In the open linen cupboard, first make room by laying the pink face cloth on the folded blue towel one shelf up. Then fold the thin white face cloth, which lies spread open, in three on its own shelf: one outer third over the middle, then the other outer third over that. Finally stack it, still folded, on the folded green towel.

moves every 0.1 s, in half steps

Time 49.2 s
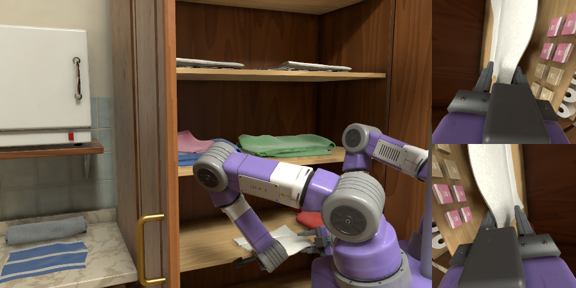C508 R576631556438536570486407535038e617538535 L538630540499535594514593465038e502546472

R504492490 L504494490e495498492
R503498495500500500485 L504498493500500500485e495504492
R503502495 L503502495
R502506494500500500489 L502506497500500500491
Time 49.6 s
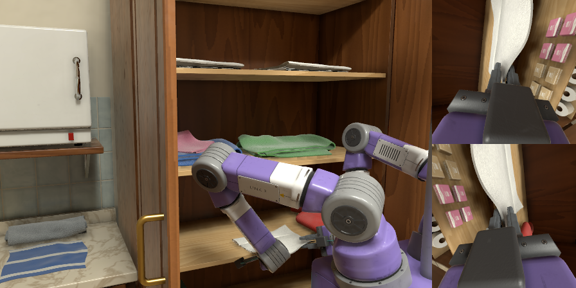C508 R577630555438536570486407535010e617537535 L539630539499536593514593465010e501546470

R502508494 L503508495500500500490
R502506497 L502506494
R502502497
R502500497 L501500498
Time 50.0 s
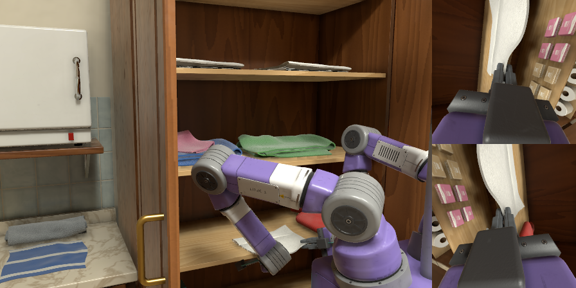C508 R577631554438536570486407535007e616539535 L539631538499536593514593465008e501548470

R500498496 L501498498
L501496498
R500498500
hold
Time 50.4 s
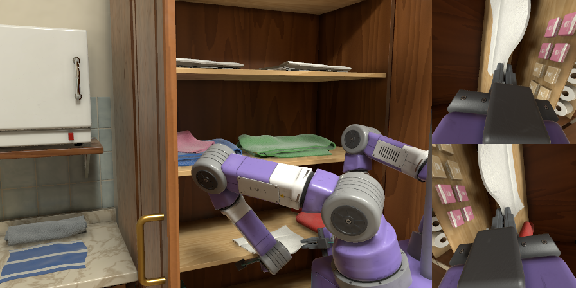C508 R577631553438536570486407535007e616538535 L539631538499536593514593465008e501547470

hold
L501500498
hold
R500498500498500499500 L500498500
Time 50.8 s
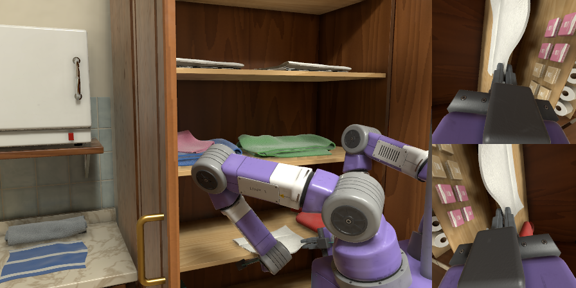C508 R577631553438536570486407535007e616538535 L539631538499536593514593465008e501547470

R497482508487500494500 L496484507489500495500
R493466515476500489500 L493466515476500489500
R493460519470500488500 L492460521470500488500
R491462522468500487500 L491464525468500487500
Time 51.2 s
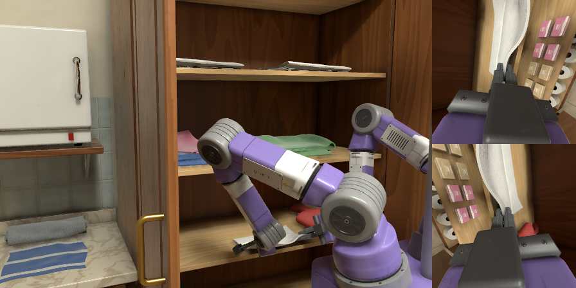C508 R576624557441552562479417551007e622522531 L538624541502551586521584449008e505532469

R486468534468500487500 L486470534466500486500
R483476541468500487500 L483474541468500487500
R482486543474500488500 L484484544473500490500
R482498543479500492500 L482496543479500492500
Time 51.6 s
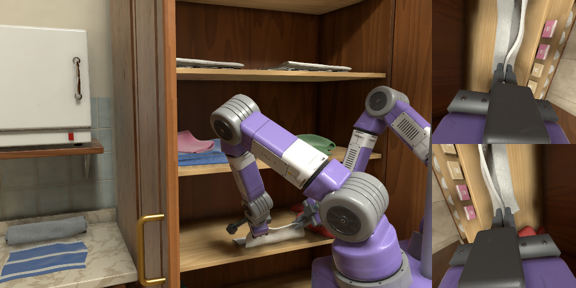C508 R572619566447569549473431567007e630510525 L535619550507568573528569433008e513517469

R483506541484500495500 L480506542485502493500
R484508540489500495509 L483508541489500495508
R490502531 L488502530494500498500
R493494522500500500524 L493496519499500502523
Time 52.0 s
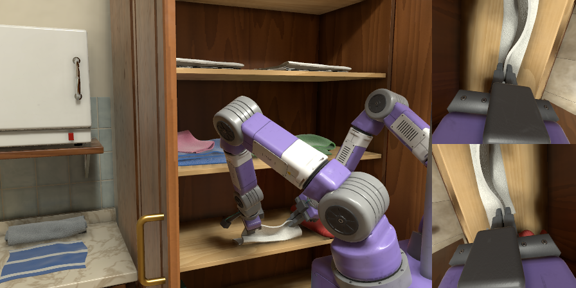C508 R569620574449573544471436572007e631512527 L531620558510573568529563428008e515518473

R493492515 L493492515503500502500
R494492513503500499538 L493492515503500502537
R494492513504500500500 L493492515
R493492515503500502514 L494492513503500499515
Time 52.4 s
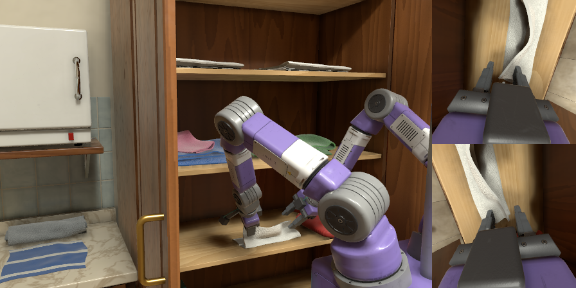C508 R568618576448572546471435570045e630512527 L530618561509572569528565429045e516518474

R496496514503500502500 L494494513504500500500
R494500513503500502500 L494500513505500503500
R492510521506500502500 L492510521505500503500
R488520530506500502500 L488520530506500502497
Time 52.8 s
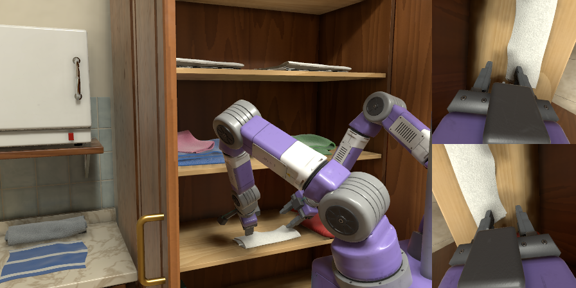C508 R566619581447570549472432568050e630514528 L528619565508569572527568432050e515521475

R487524532505500503500e498534522 L487524532506500502500
R490520527505500503482e502530520 L488520526505500503500
R496508510505500503500 L496508510505500503484
R503496492504500500466 L502496494503500502469
